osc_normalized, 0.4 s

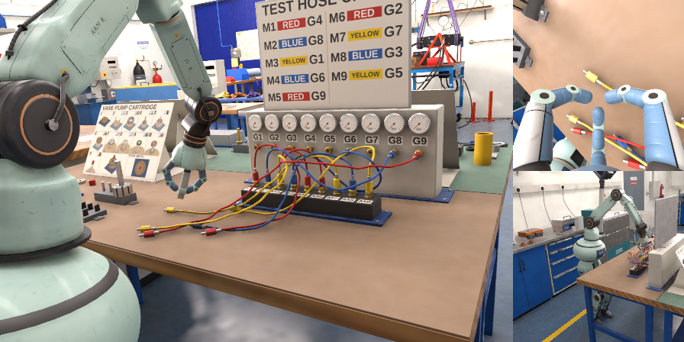R 442 184 859, -7 40 -91, 16 -90 -41, 21, tips 0 -18 133, 16 9 132, -16 9 132. Base. Camera -315 -592 1179, 80 55 -25, 55 -83 -9

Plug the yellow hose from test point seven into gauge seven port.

[-0.017, 0.150, -0.211, -0.002, 0.003, 0.063, 0.71, 0.000, 0.000, 0.000, 0.000, 0.000, 0.000, 0.000, 0.000, 0.000, 0.000, 0.000, 0.000]
